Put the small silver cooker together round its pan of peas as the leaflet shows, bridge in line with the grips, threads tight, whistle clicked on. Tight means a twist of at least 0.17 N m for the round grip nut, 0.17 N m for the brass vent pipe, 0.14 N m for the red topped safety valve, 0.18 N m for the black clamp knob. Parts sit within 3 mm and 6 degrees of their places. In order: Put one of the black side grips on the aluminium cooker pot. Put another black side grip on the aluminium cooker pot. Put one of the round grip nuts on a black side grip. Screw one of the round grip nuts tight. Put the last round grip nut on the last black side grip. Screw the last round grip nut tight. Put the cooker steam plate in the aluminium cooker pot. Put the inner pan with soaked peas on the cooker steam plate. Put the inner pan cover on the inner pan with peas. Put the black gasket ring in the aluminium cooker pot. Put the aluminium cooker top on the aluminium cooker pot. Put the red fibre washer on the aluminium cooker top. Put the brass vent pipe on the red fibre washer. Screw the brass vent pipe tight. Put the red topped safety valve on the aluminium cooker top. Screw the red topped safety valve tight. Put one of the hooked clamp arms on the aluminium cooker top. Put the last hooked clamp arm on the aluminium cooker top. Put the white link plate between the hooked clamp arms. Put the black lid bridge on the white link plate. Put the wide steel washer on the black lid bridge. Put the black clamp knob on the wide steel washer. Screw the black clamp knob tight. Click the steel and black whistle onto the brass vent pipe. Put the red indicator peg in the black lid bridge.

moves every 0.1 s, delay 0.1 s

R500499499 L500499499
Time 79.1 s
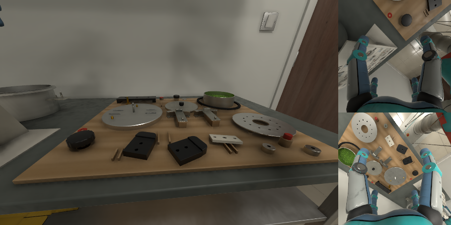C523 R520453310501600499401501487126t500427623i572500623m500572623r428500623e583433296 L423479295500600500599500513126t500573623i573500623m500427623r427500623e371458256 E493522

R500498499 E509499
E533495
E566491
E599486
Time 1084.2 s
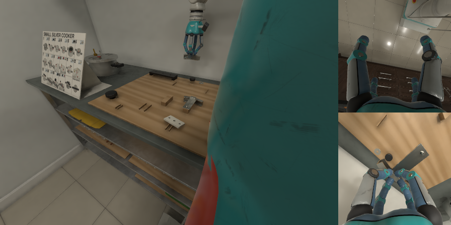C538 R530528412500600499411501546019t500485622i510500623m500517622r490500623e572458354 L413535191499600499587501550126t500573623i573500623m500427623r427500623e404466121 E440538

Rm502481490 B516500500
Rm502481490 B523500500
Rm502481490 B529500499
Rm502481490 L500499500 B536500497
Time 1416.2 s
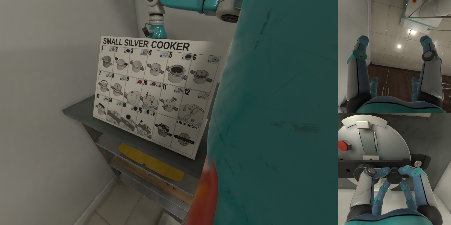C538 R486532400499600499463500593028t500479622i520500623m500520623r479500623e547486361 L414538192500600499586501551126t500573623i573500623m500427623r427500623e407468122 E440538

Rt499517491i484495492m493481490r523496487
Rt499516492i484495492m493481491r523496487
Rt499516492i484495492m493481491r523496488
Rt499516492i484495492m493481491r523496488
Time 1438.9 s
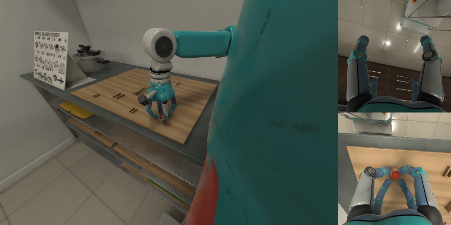C538 R495567331500600498467502595029t500479623i522500623m500521623r479500623e564511353 L416541194500600499586501550126t500573623i573500623m500427623r427500623e408471124 E440538

R501500499
hold
R500499500
hold
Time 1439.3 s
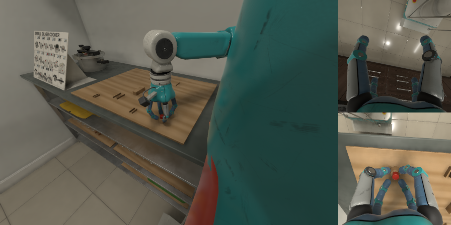C538 R496568331500600498467501595029t500479623i522500623m500521623r479500623e564511353 L416541194500600499586501550126t500573623i573500623m500427623r427500623e408471124 E440538

hold
hold
R500498499i498500499m500498499r502500499
R499498499t500506498i491500497m500491497r509500497
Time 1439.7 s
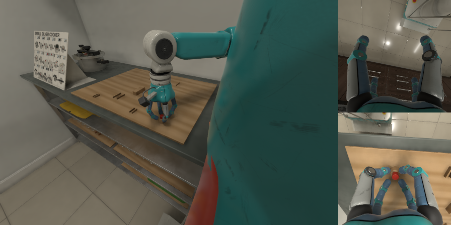C538 R495568331500600498467502595029t500479623i522500623m500521623r479500623e564512353 L416541194500600499586501550126t500573623i573500623m500427623r427500623e408471124 E440538

R499497499t500501500i497500499m500497499r503500499
Rt500507497i490500496m500490496r510500496
Rt500500501i499500500m500499500r501500500
R500498500t500505498i492500497m500492497r508500497
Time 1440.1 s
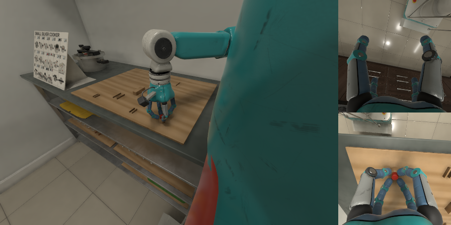C538 R495567330500600498467502594021t500482622i516500621m500516621r484500621e564512353 L416541194500600499586501550126t500573623i573500623m500427623r427500623e408471124 E440538

Rt500498501i503500502m500503502r497500502
Rt500497502i505500503m500506503r494500503
Rt500496502i507500503m500508503r492500503
Rm500505502r495500502
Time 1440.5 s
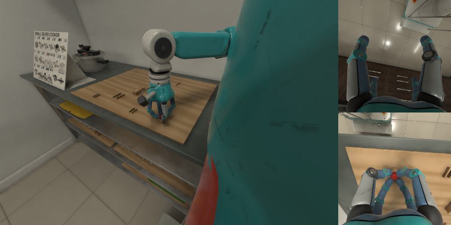C538 R495567330500600498467502595019t500483622i515500621m500515621r485500622e564512353 L416541194500600499586501550126t500573623i573500623m500427623r427500623e408471124 E440538

Ri502500501
hold
Rt500504500i496500500m500496500r504500500
Rt500505500i494500500m500495500r506500500
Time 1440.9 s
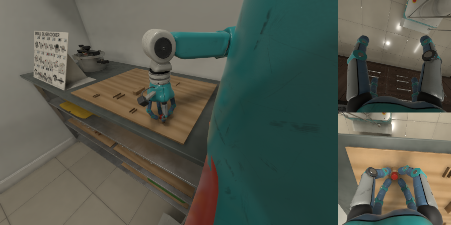C538 R495567330500600498467502595025t500481623i520500623m500519623r481500623e564512353 L416541194500600499586501550126t500573623i573500623m500427623r427500623e408471124 E440538

Rm500494500
Rt500505500i494500500m500494500r506500500
Rt500505500i494500499m500494499r506500499
Rt500505500i494500499m500494499r506500499
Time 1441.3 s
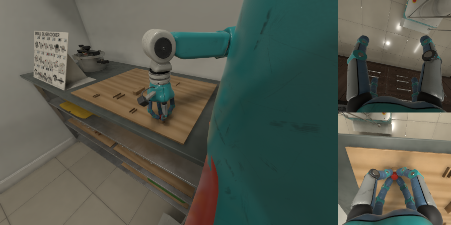C538 R495567330500600498467502595015t500486623i514500624m500514624r486500624e564512353 L416541194500600499586501550126t500573623i573500623m500427623r427500623e408471124 E440538

Rt500501499i497500498m500497498r503500498
Rt500504497i492500496m500492496r508500496
Rt500507496i489500494m500489494r511500494
Rt500507496
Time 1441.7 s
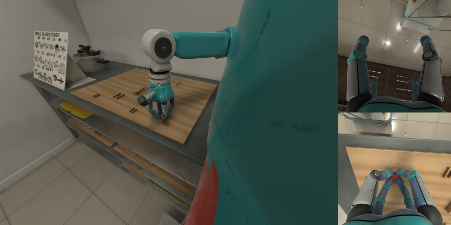C538 R495567330500600498467502595012t500487623i512500624m500512623r488500623e564512353 L416541194500600499586501550126t500573623i573500623m500427623r427500623e408471124 E440538

hold
hold
Rt500506497
hold
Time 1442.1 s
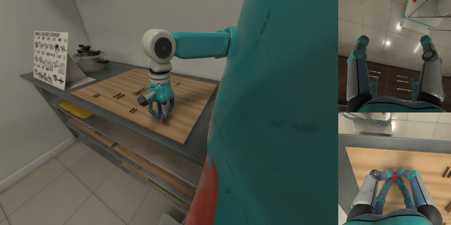C538 R495567330500600498467502595010t500488623i512500623m500512623r488500623e564512353 L416541194500600499586501550126t500573623i573500623m500427623r427500623e408471124 E440538

hold
hold
hold
hold
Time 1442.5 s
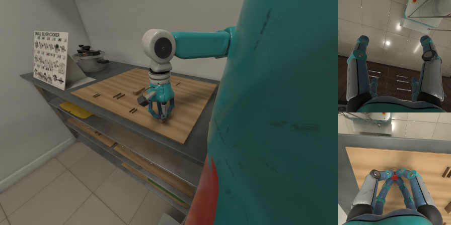C538 R495567330500600498467502595011t500488623i512500623m500512623r488500623e564512353 L416541194500600499586501550126t500573623i573500623m500427623r427500623e408471124 E440538

hold
hold
hold
hold
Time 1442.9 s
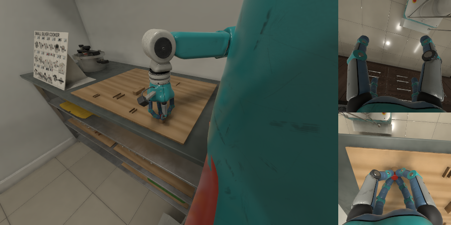C538 R495567330500600498467502595011t500488623i512500623m500512623r488500623e564512353 L416541194500600499586501550126t500573623i573500623m500427623r427500623e408471124 E440538

hold
hold
R501497499
R501496499
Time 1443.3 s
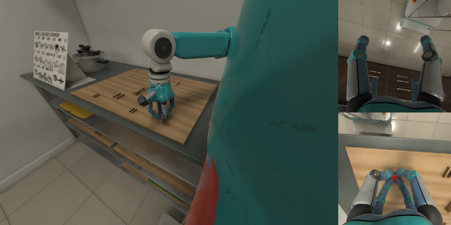C538 R495567330500600498467502595011t500488623i512500623m500512623r488500623e564512353 L416541194500600499586501550126t500573623i573500623m500427623r427500623e408471124 E440538

R500496500
R500495500
R500494500
R500494500
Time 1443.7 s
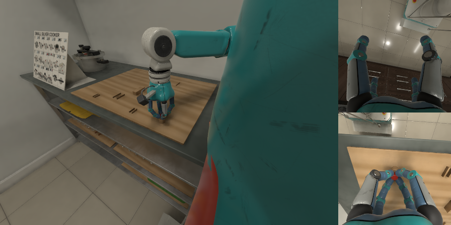C538 R495566330500600498467502594010t500488623i512500623m500512623r488500623e564511353 L416541194500600499586501550126t500573623i573500623m500427623r427500623e408471124 E440538

R500493500
R500492500
R500493500
R500493500
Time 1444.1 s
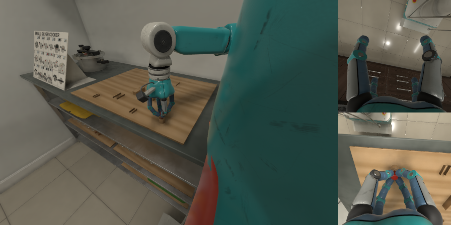C538 R495564330500600498467502595010t500488623i512500623m500512623r488500623e563510354 L416541194500600499586501550126t500573623i573500623m500427623r427500623e408471124 E440538

R501493500
R501493500
R500493500
R500493500
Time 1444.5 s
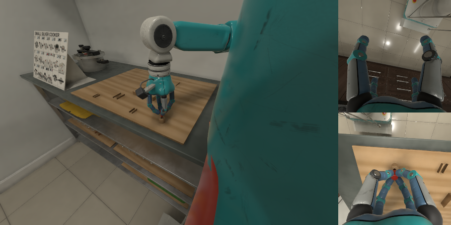C538 R495562330500600498467501595010t500488623i512500623m500512623r488500623e563509354 L416541194500600499586501550126t500573623i573500623m500427623r427500623e408471124 E440538

R501492500
R501492500
R500493499
R500494499
